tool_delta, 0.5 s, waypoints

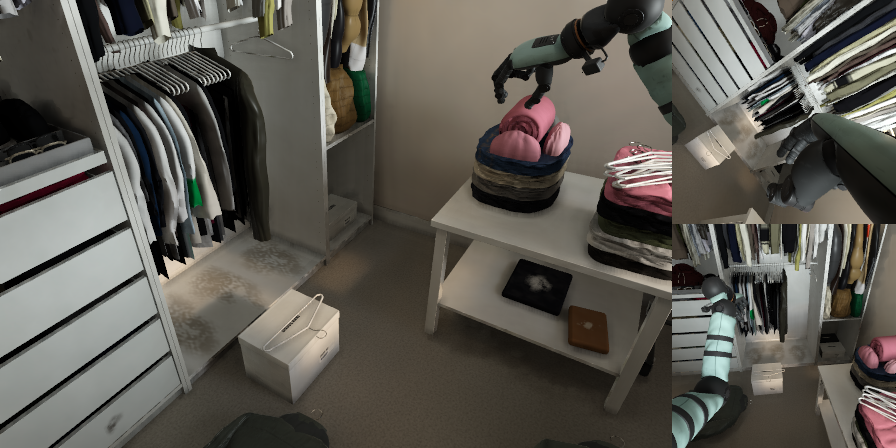R 348 272 870, 2 92 40, -88 -17 44, 36, tips 15 21 125, 23 72 126, 5 72 125, -11 40 66, -27 38 60. Base. Camera 1549, -1 54 84, 100 2 0

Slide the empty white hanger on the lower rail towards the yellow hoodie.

R404460567493478491489t500506499i500495498m500497498r500500499l500500499
